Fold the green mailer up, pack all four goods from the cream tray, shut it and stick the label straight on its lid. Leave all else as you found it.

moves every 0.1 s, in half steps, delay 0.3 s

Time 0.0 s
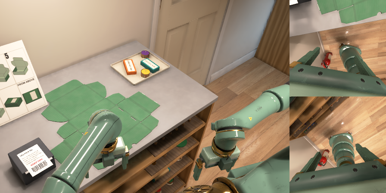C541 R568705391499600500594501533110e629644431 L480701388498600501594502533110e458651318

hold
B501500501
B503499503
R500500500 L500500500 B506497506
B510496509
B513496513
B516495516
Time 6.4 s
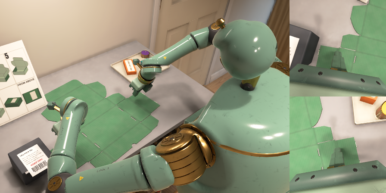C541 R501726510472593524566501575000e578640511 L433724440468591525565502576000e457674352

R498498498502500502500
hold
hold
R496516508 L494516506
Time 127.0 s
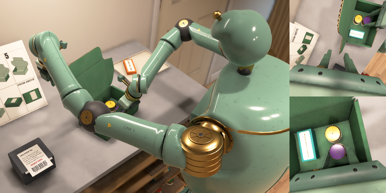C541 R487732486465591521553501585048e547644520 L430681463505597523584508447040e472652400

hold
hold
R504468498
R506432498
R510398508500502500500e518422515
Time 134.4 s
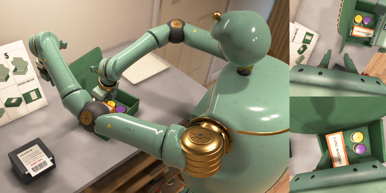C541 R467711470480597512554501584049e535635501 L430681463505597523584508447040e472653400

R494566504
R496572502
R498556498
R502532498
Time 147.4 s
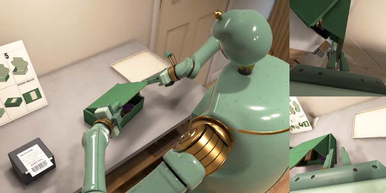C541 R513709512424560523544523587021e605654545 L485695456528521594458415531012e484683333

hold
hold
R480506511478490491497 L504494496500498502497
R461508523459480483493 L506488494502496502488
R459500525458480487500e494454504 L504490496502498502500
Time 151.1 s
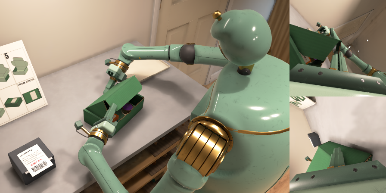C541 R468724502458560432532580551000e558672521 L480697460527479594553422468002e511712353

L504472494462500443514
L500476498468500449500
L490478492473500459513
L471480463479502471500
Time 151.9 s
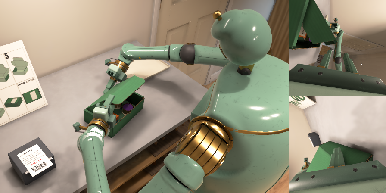C541 R468724502458560432532580551000e558672521 L477688454523507597493401509047e492693335

L496472508473570581505
L505476524473570581500
L515480544473568583506
L524482565473568583500
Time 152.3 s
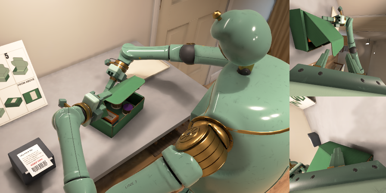C541 R468724502458560432532580551000e558672521 L474682451547540579543412519058e478679341

L530482575473568581506
L531482581473568581500
L529482583473566581506
L527482585475566581500
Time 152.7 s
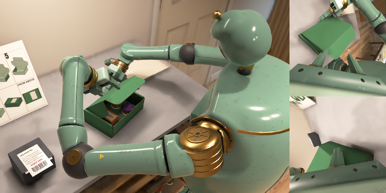C541 R468724502458560432532580551000e558672521 L477678462542580542589455497070e466662368

L527488583480558571500
L534506573487536544500
L532520557495514518500
L521518531
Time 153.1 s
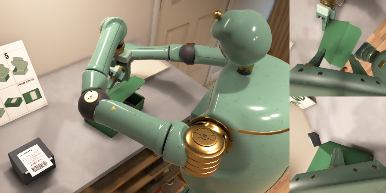C541 R468724502458560432532580551000e558672521 L483675480501599513589505455076e472642401

L510508508502502500500
hold
hold
hold
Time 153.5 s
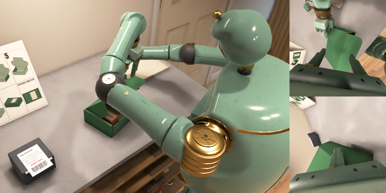C541 R468724502458560432532580551000e558672521 L488677490488599509582515445076e482639416

hold
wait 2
L510522494
L516544491500500500497
L516552489500500500507
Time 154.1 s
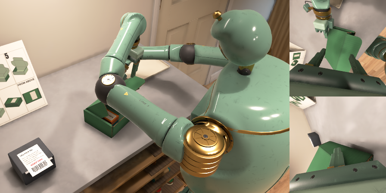C541 R468724502458560432532580551000e558672521 L489677490488599509582515445076e481639416

L514548486500502500496
L512548486e496542490
L510548488500500500491
L508542490
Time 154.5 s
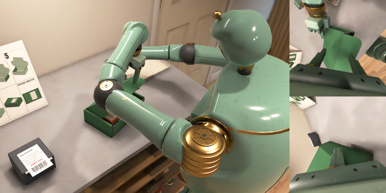C541 R468724502458560432532580551000e558672521 L491686488488599509582515445073e480644414

L506536492500500502496
L506540492506500508500
L506546496511500516492
L502542500521500533500
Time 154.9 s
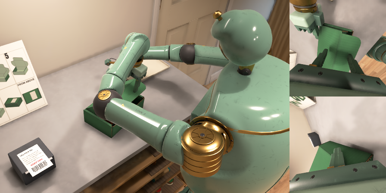C541 R468724502458560432532580551000e558672521 L494696486488599509582515444060e480652412

L498530502529500543492
L500518502525500535500
L502514498515500521500
L502516498510500514500
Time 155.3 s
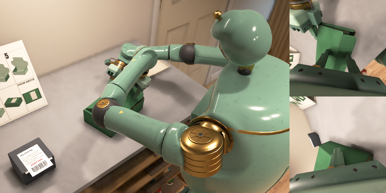C541 R468724502458560432532580551000e558672521 L495704485472594520578534447046e479659410

L504518496509500516500
L504518494509500516500
L502518494510500514500
L502522496508500512500
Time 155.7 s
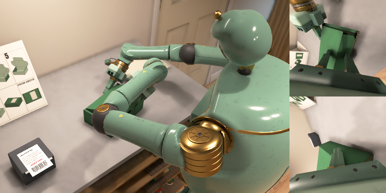C541 R468724502458560432532580551000e558672521 L495708485458586530571552452045e479663407

L502526496506500508503
L502526496502500504500
L498522498498500500496
hold
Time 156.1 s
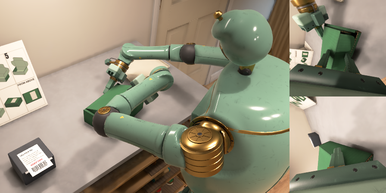C541 R468724502457560432532580551000e558672521 L496709484449578537564563456047e480665407

hold
L498520500496500498500
L498520500496500498505
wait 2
L490504502485500483500
L486488506477500469490
L484484507483498475495
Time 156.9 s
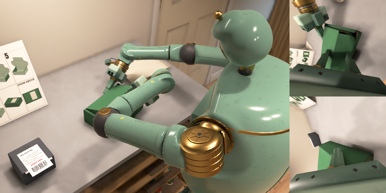C541 R468724502458560432532580551000e558672521 L497709484448576538563565457051e480666407

L486486508
L494492506500500500500
L496496504504500504500
L498502500504500506500
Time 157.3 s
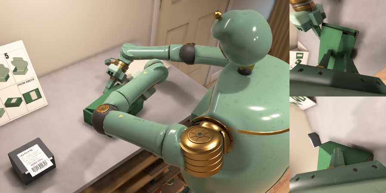C541 R468724502457560432532580551000e558672521 L495707484459587529571550451044e479662407

L500506498506500508500e502514498
L500512498508500512500
L500514498508498512500
L502512498508500512500
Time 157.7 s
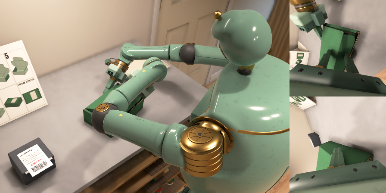C541 R468724502457560432532580551000e558672521 L495706485458586530571551452044e479662407

L502512498506500510500
L502514498506500508500
L502514498504500506500
L500512498502500506500
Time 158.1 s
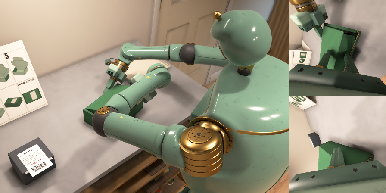C541 R468724502457560432532580550000e558673521 L495709484452581535567559455044e479665407

L500508498
hold
L498502500
L498502500502500500497
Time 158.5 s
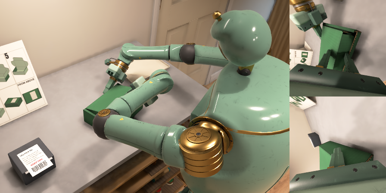C541 R468724502457560432532580550000e558673521 L496711484448577537564564456044e480667406

L500502500502500500509
hold
hold
L500498500500498502517
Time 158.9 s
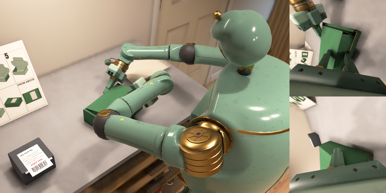C541 R468724502458560432532580551000e558673521 L496712484448577538563564457042e480668406

R502494498 L500490498500498502523
R502466506 L502456488500500500500
R504432512504500498514 L499422474500502500494
R514416506520502493509 L471426455502504502500
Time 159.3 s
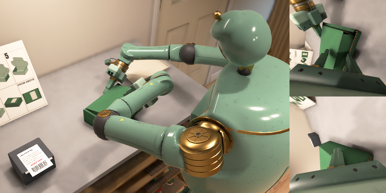C541 R468724502458560432532580551000e558673521 L496712484447576537563564457060e480668406

R528414493537506485513 L444448438502506504494
R541424471553508478500 L420466425504506506500
R552440446567510472510 L405476417506508506493
R555462422571510470500 L399488409506508506500
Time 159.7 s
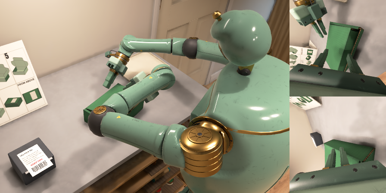C541 R469712504459565436534576555010e562666527 L494700479447576539562565457060e476661402

R553480404569510472505e433384456 L401498403506508508495
R549508408561510476500 L411506399506508508500
R547536421549508482500 L421514393506508506495
R536552445530504487500 L430520388504508506500
